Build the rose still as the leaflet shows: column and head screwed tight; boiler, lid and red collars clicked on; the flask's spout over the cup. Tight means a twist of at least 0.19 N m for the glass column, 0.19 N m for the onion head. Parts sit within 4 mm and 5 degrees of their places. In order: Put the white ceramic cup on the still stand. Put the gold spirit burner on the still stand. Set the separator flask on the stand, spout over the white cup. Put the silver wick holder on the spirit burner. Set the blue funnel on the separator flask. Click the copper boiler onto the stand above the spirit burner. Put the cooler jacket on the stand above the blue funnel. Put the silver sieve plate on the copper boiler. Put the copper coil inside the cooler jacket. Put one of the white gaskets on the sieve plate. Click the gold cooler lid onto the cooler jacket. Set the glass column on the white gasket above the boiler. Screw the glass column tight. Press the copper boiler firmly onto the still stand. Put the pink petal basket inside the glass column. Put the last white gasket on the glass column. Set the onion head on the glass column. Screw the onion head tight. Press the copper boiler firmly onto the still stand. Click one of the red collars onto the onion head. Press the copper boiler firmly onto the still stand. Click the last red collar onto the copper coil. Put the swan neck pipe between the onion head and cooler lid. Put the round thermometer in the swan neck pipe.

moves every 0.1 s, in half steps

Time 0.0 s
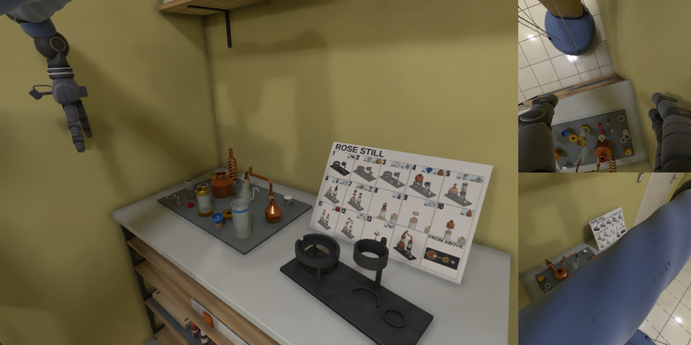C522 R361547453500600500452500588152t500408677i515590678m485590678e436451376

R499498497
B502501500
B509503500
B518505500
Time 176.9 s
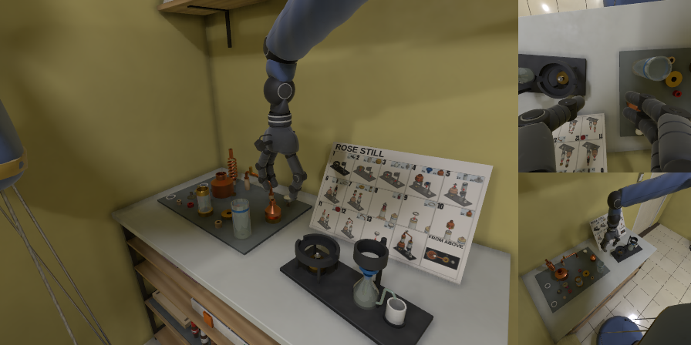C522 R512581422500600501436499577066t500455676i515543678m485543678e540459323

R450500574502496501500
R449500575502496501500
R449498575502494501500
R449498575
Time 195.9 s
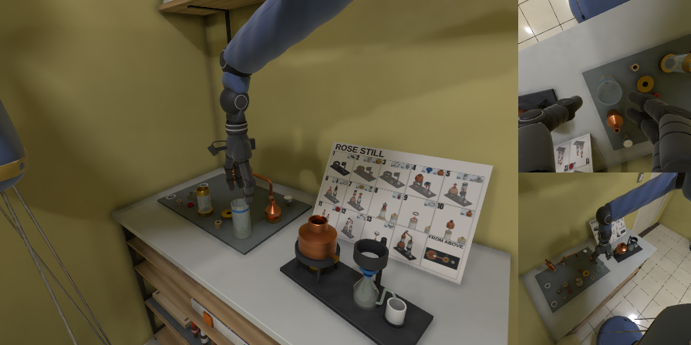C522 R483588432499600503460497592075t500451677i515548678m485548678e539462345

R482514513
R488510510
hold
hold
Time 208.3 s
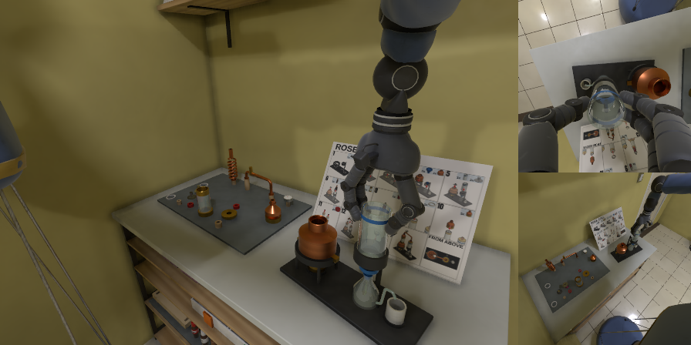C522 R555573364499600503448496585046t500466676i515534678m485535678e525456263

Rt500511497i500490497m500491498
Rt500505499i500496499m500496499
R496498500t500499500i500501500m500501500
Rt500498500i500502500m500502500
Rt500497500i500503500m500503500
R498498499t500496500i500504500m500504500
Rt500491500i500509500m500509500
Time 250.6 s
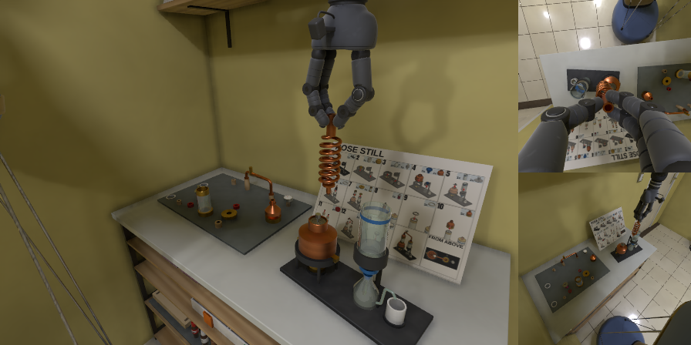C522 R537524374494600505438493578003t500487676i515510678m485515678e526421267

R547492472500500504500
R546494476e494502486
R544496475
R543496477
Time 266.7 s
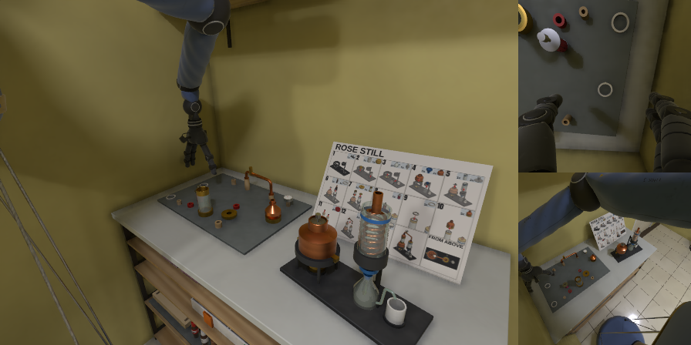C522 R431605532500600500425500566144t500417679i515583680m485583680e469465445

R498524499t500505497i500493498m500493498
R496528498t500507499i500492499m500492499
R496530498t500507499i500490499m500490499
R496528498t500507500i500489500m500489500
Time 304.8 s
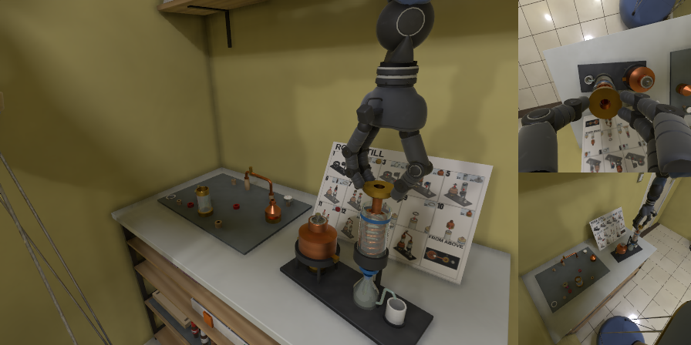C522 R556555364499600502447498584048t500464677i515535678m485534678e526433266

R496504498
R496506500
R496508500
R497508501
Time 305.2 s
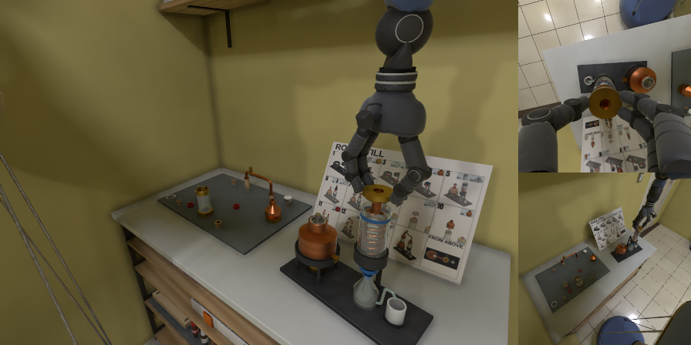C522 R555557364499600502447498585048t500464677i515535678m485534678e526433266

R497508501e503496504
R496506500
R496506500
R496510500
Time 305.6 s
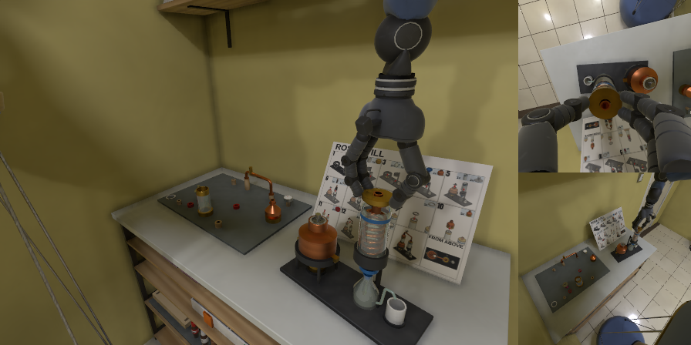C522 R555559364499600502447498585048t500464677i515535678m485534678e527433267

R497510501
R496506498
R496500498
hold
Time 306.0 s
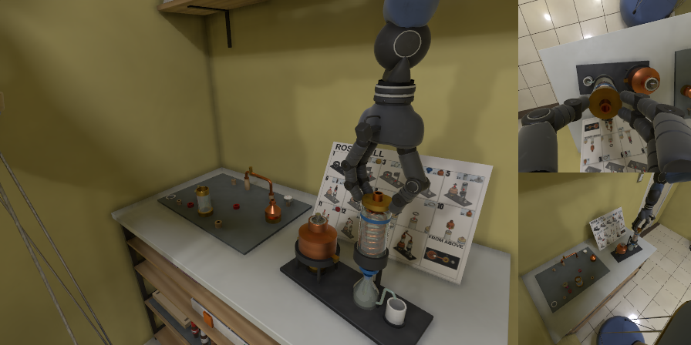C522 R556561364499600502447498585048t500464677i515535678m485534678e527433268

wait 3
R497498501
hold
R496500500
R496500500
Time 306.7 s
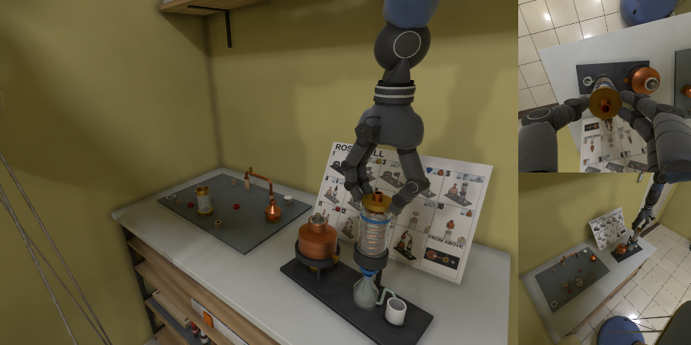C522 R556562364499600502447498585048t500464677i515535678m485534678e527433268

R496500498
R498500499
R497500501
R496500500
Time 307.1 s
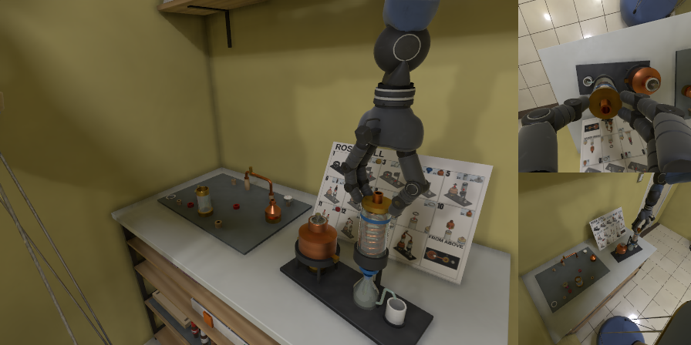C522 R556563364499600502447498585048t500464677i515535678m485534678e527434268

R496502500
R496502500
R497502501
R498500499
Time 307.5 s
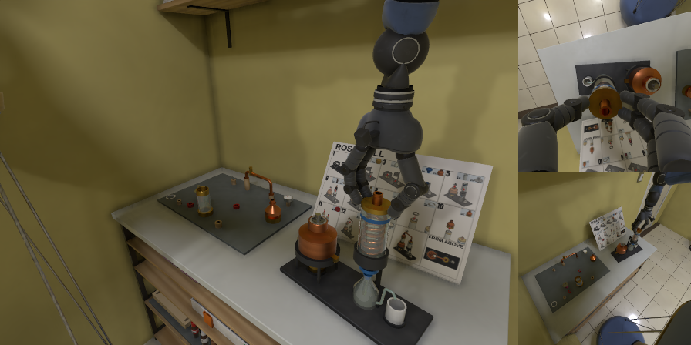C522 R555564364499600502447497585048t500464677i515534678m485534678e527434268

R496502498
hold
R496504498
R496506498
R496506498
R496496498
hold
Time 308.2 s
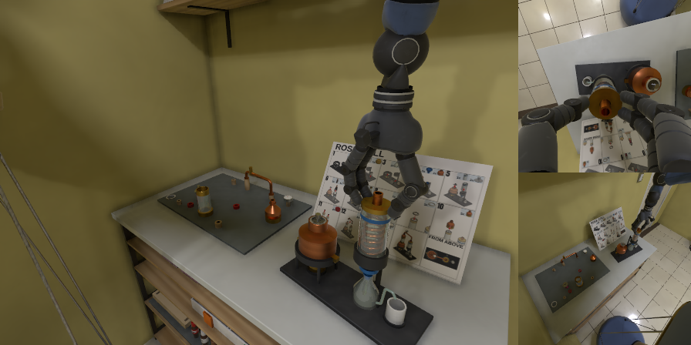C522 R555564364499600503447497585048t500464676i515534678m485534677e527434268

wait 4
Rt500519495i500486497m500486497
R496500500t500520495i500485497m500485497
R496502500t500520494
R496502500
R496504498
R496506498
R496508498
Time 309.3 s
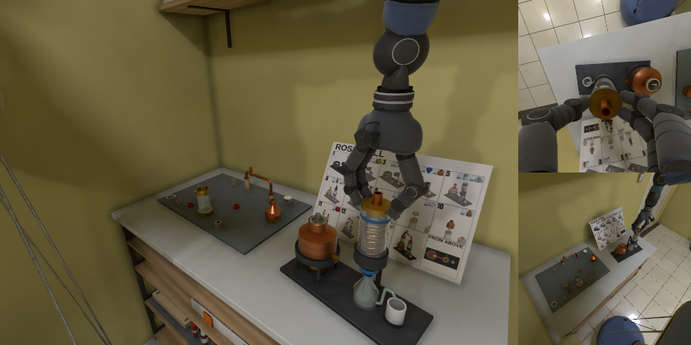C522 R555564364499600503447497585047t500464676i515534678m485534678e527434268

R496510498500498500500
R496510498
R496510498501500498500
R496512498
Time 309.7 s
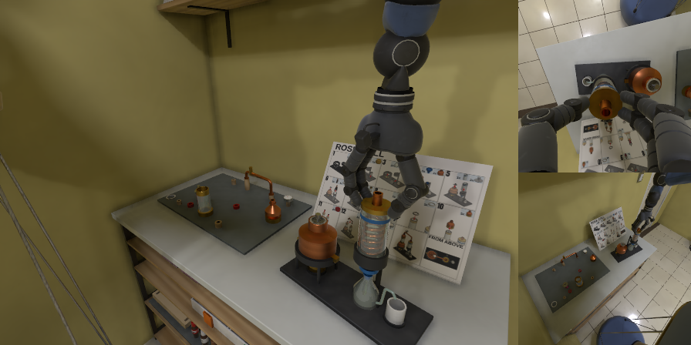C522 R555564364500600503446497584047t500464676i515534678m485534677e527434268

hold
hold
R496496500
hold
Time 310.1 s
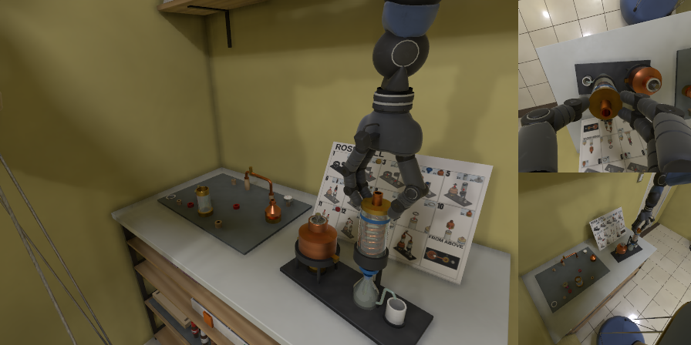C522 R555564364500600504446497584047t500464676i515534678m485534678e527434267

hold
R496498498
hold
hold
R496498500
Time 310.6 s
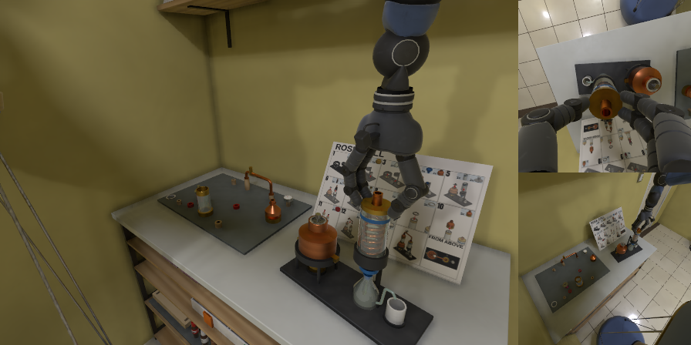C522 R555564364500600504446497584047t500464676i515535678m485534678e527434267

R496496500
R496494500
R496492500
hold
R497492501
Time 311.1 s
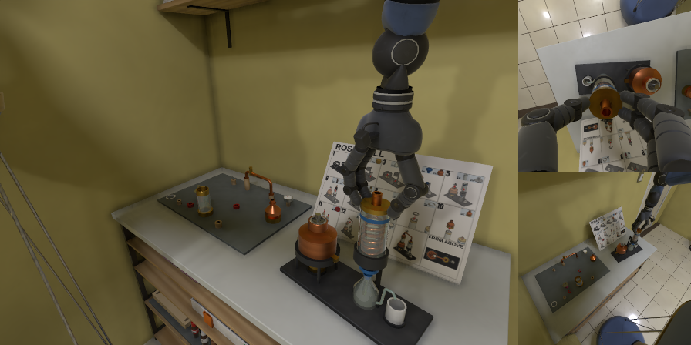C522 R555564364500600503446497584047t500465676i515535678m485534678e527434267

hold
hold
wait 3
R497496501
R497498501
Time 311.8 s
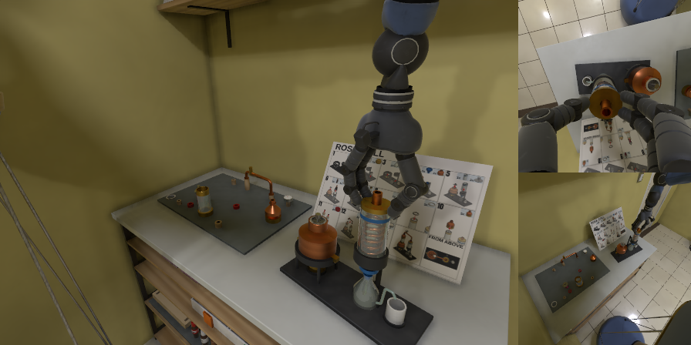C522 R555564364500600503446497584047t500465676i515535678m485534678e527434267

R496500500
R496500500
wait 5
R497496501
hold
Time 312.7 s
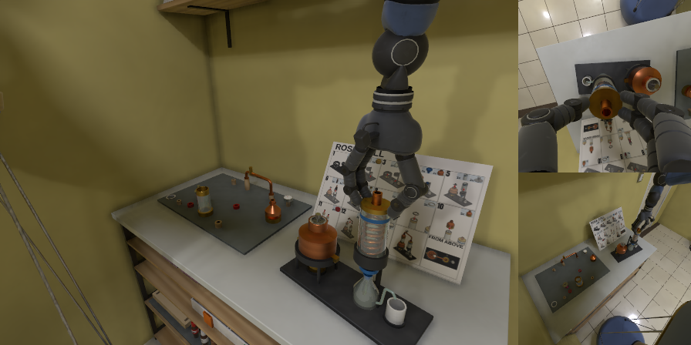C522 R555564364500600503446497584047t500464676i515535678m485534678e527434267

hold
hold
Rt500518496i500486497m500486497
Rt500508499i500493499m500493499
Rt500499500i500501500m500501500
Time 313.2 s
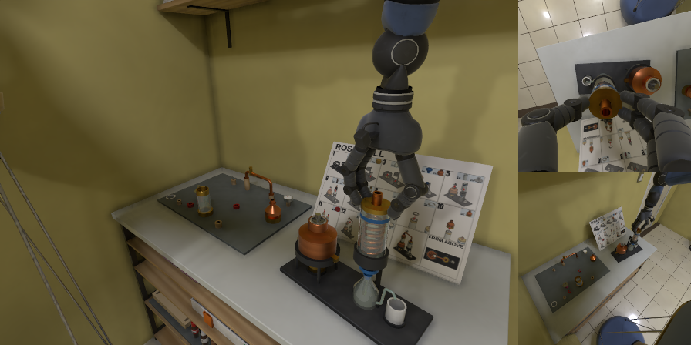C522 R555564364500600503446497584048t500464676i515535678m485534678e527434268

Rt500499500i500502500m500502500
R496498498t500498499i500503500m500503500
Rt500497500i500504500m500504500
Rt500493500i500507500m500508500
hold
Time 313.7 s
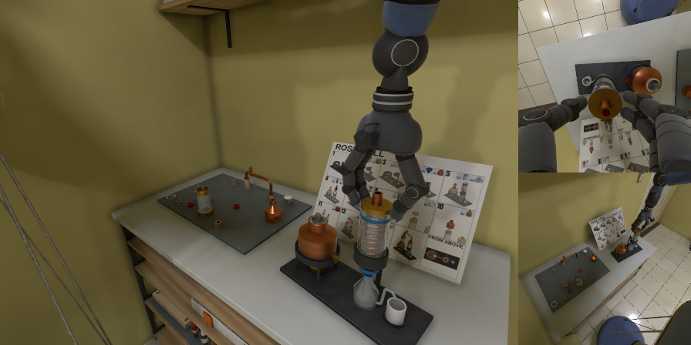C522 R555564364500600503446497584060t500458676i515541678m485540678e527434267

Rt500496500m500505500
hold
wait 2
R497492501
R496488498
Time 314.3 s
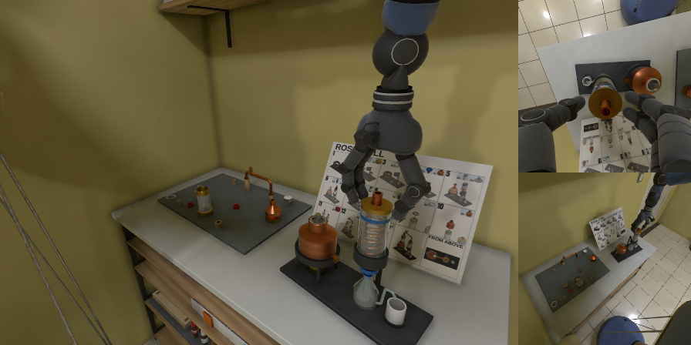C522 R555563364500600503446497584065t500455676i515543678m485543678e527434267

R496480498
R497472501t500499500i500501500
R497462501
R496458500499500502500
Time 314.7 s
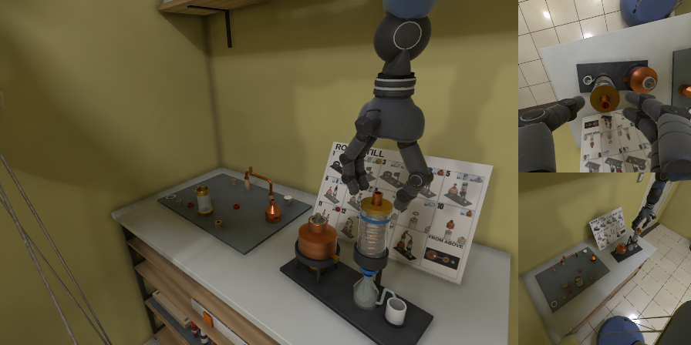C522 R555558364500600503446497584066t500455676i515544678m485543678e526434266

R492460507499498502500
R485464517500494500500
R471472526498488499500
R461476534497484501500m500501500
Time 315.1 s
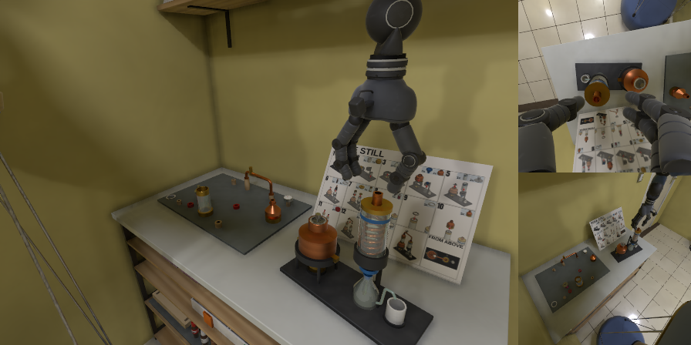C522 R552551368500600503441497581067t500455676i515544678m485543678e526432267

R452484548499480502500
R442490558499476502500e521490548
R436494562500474500500e521490557
R434496566500472500500e521494557
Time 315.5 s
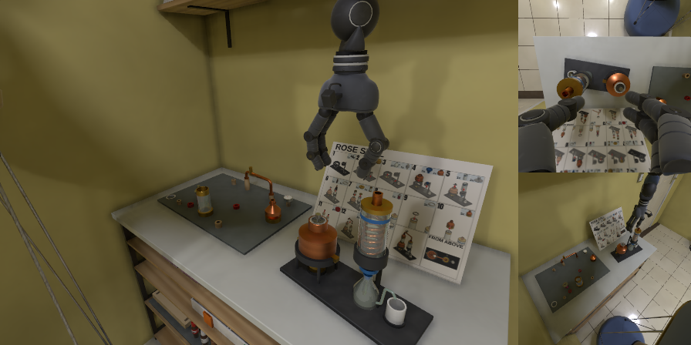C522 R540549381499600502428498569067t500455676i515544678m485544678e531430276

R435504559499472502500e522500560
R436506558499470502500e520502559
R439508557502470501500e516498562
R438516554500468500500
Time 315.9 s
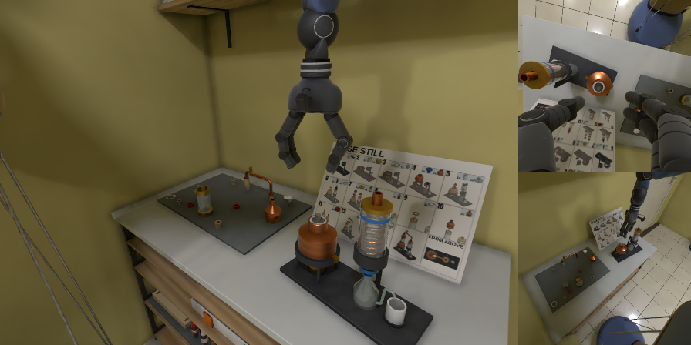C522 R527552393498600501414498551067t500455676i515544678m485544678e535430290

R439512555500468500500
R439520552502470501500
R440522553502470501500
R443520552500468500500
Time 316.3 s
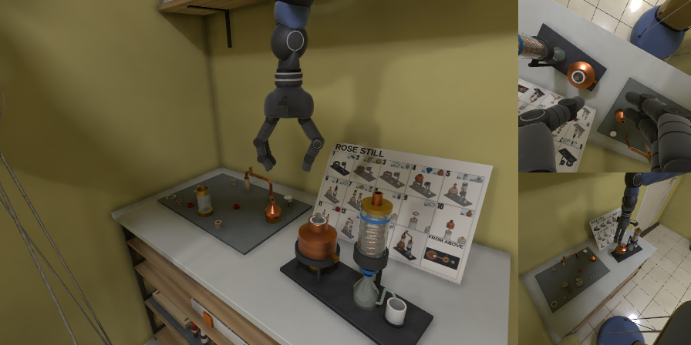C522 R515557405498600501405497530067t500455676i515544678m485544678e538432305

R442520554500468500500e510508574
R443522552502468501500e507508572
R442522554502468501500e504510573
R440522553500470500500
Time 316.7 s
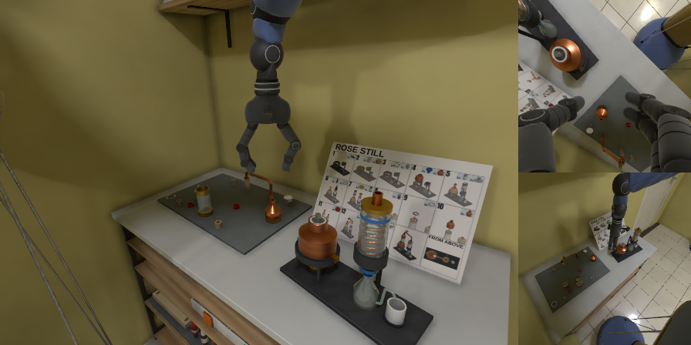C522 R503562417497600500400497506067t500455676i515544678m485544678e540433323

R441522551500470500500
R442520549502468501500
R442520549502468501500
R439520550500470500500e492514579
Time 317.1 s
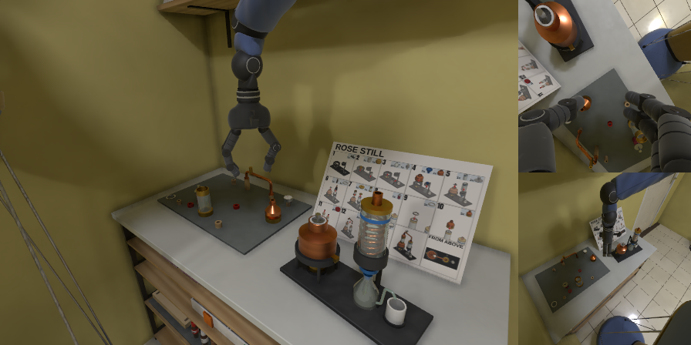C522 R491567427497600499402497483067t500455676i515544678m485544678e539437340

R438520554500468500500e488512583
R441520556502468501500e486514578
R443522552503468499500
R442524549501468498500
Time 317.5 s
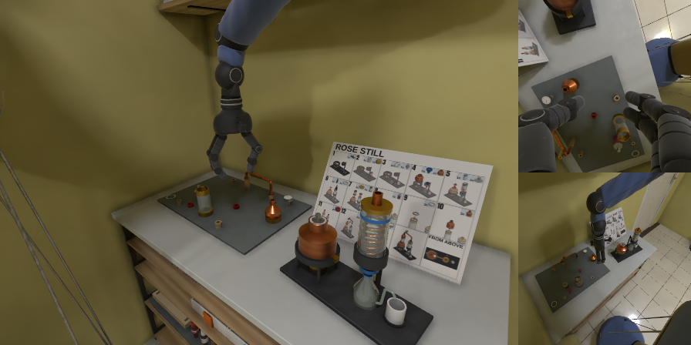C522 R479573439498600499408497460067t500455676i515544678m485544678e536440358

R443520552500470500500
R442524554500470500500
R443524552502472501500e475516573
R444524546502476501500
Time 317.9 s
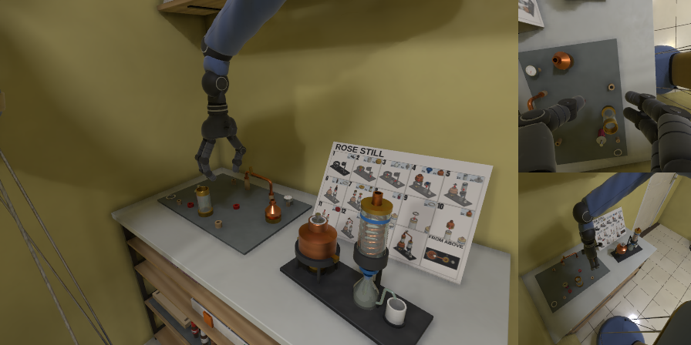C522 R468578450497600498419497441067t500455676i515544678m485544678e531444376

R448522541500480500500
R454522540501482498500
R457524537503484499500
R459524533502486501500
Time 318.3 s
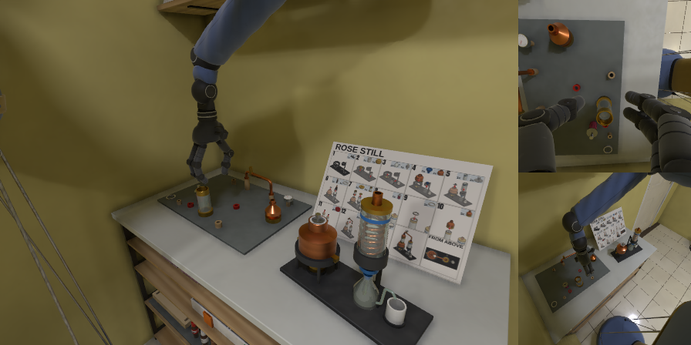C522 R458584459498600498427497431067t500455676i515544678m485544678e525448389

R461524534500486500500
R461524534500486500500
R459524533500486500500e472516544
R460522531503488499500
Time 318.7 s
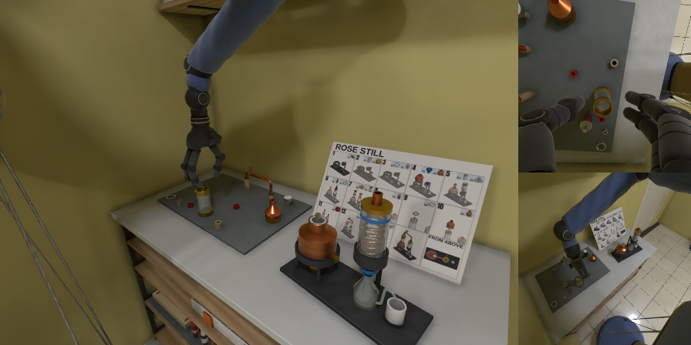C522 R450589466498600497435496424067t500455676i515544678m485544678e519452399

R466520528503490499500
R473518522500492500500
R480512519500492500500
R485508513
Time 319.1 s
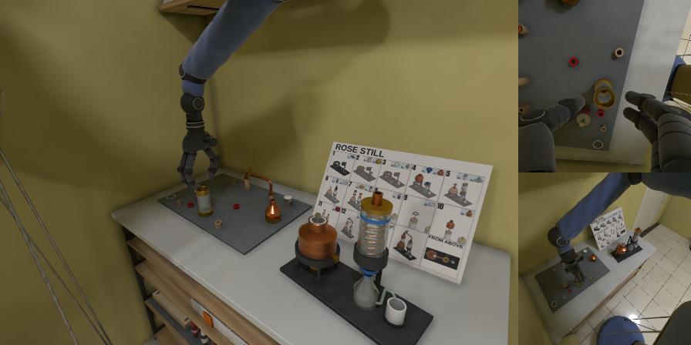C522 R445593471498600497440497420067t500455676i515544678m485544678e514455406

R490502506
hold
R498496499500498500500
hold
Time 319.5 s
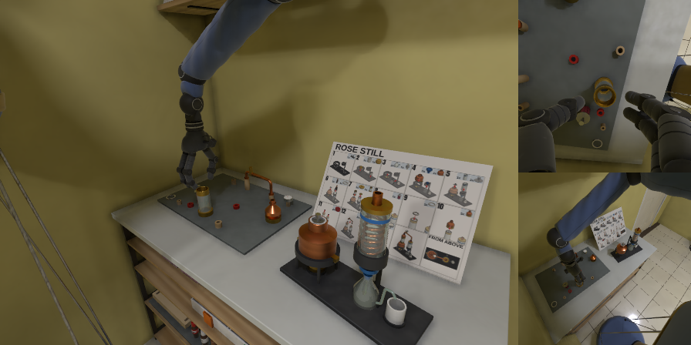C522 R445594471498600497441497420067t500455676i515544678m485544678e513456407

hold
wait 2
R497502501
R497506501i500499500m500499500
R496510498t500504500i500497500m500497500
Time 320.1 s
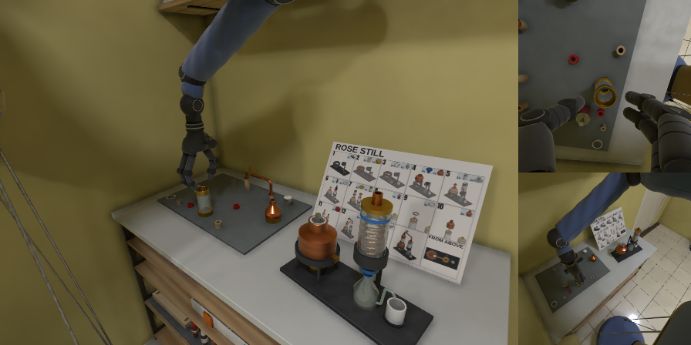C522 R445595471498600497441497420067t500455676i515544678m485544678e513456407

R497514496t500502500i500498500
R498520499501500498500t500506500i500496500m500496500
R497524501t500502500i500498500m500498500
R496524500t500505499i500496499m500496499
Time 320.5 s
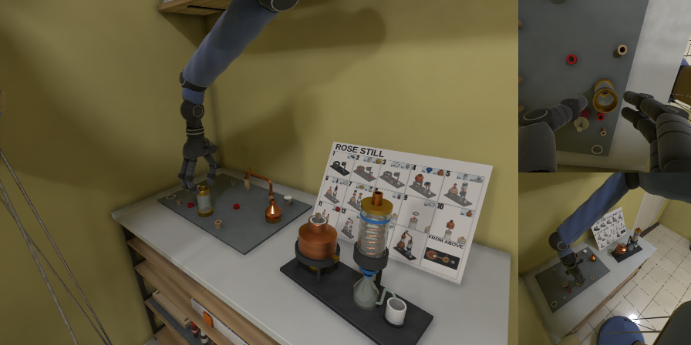C522 R445600471498600497441497420059t500459676i515541678m485541678e512459407

R496520500t500500501i500499500m500499500
R496516500502502501500t500503500i500498500m500498500
R496512500t500500501i500500501m500500501
R496508498i500499500
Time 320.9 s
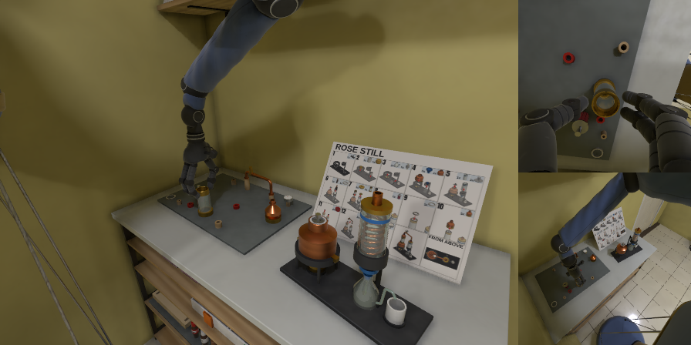C522 R444603471498600498440497420056t500461677i515539678m485539678e511462407

R496504498t500499500
hold
hold
R498498499
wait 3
Rt500505500i500495500m500494500
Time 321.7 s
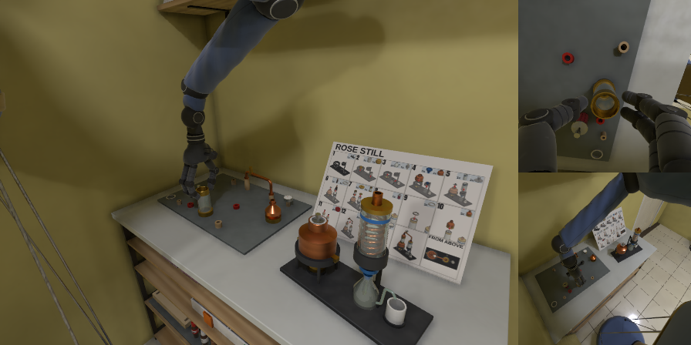C522 R444604471498600498440497420056t500460677i515538678m485539678e511463407

hold
Rt500505500m500494500
Rt500505500i500495500m500494500
Rt500505500i500495500m500494500
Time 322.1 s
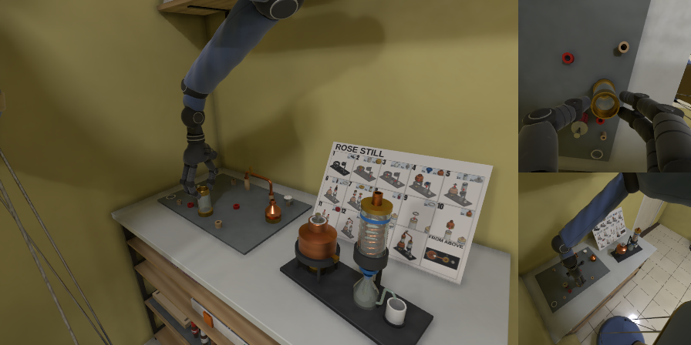C522 R444604471498600498440497420045t500466677i515533678m485532678e511463407

Rt500505500i500495500m500494500
Rt500499500i500495500m500494500
Rt500502499i500499500m500498499
Rt500509498i500495499m500494498
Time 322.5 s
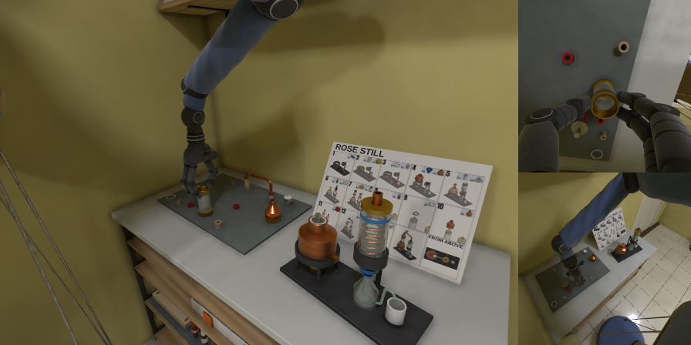C522 R444604471498600498440497420040t500466677i515529678m485528679e511463407

Rt500518495i500491497m500489496
Rt500522493i500486496m500485495
Rm500484495
Ri500485495
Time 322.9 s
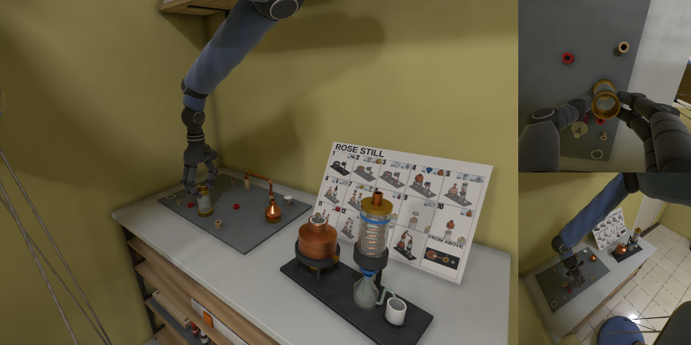C522 R444604471498600498440497420036t500470676i515529678m485528678e511463407

Rm500483495
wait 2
R497492501
R497488501
R498482499e501484503
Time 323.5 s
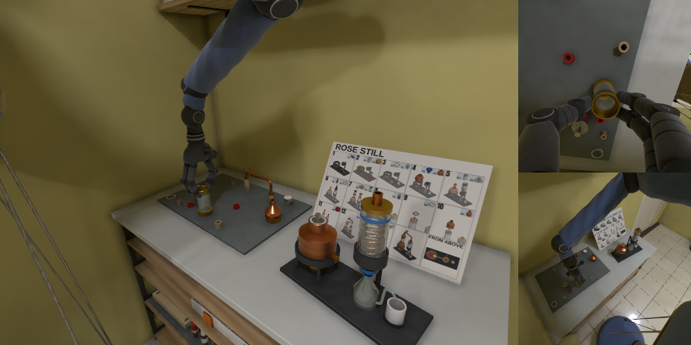C522 R444603471498600498440497420036t500470676i515529678m485528678e512463407

R498478499e503482504
R497470501e504482500
R500466500
R503458499500496500500
